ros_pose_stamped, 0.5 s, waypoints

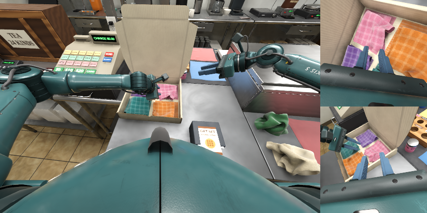R 530 -192 219, 43 74 -52, 87 -50 1, 30. L 533 11 89, 57 -32 -76, -82 -16 -55, 26. Base. Head 0 52. Camera 104 0 499, 62 0 -79, 0 -100 0
right_pose: {position: {x: 0.5301, y: -0.1921, z: 0.2194}, orientation: {x: -0.754, y: -0.437, z: -0.426, w: 0.243}}
right_gripper: {position: 0.0300}
left_pose: {position: {x: 0.5326, y: 0.0112, z: 0.0888}, orientation: {x: -0.683, y: 0.641, z: -0.340, w: 0.083}}
left_gripper: {position: 0.0257}
base: {forward: 0.0000, left: 0.0000, turn_left: 0.000}
head: {pan: 0.001, tilt: 0.908}

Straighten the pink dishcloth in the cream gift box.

right_pose: {position: {x: 0.5289, y: -0.2324, z: 0.2344}, orientation: {x: -0.757, y: -0.407, z: -0.450, w: 0.241}}
left_pose: {position: {x: 0.5387, y: -0.0286, z: 0.0527}, orientation: {x: -0.681, y: 0.617, z: -0.392, w: 0.037}}
base: {forward: -0.0003, left: 0.0000, turn_left: 0.000}
head: {pan: -0.002, tilt: 0.906}
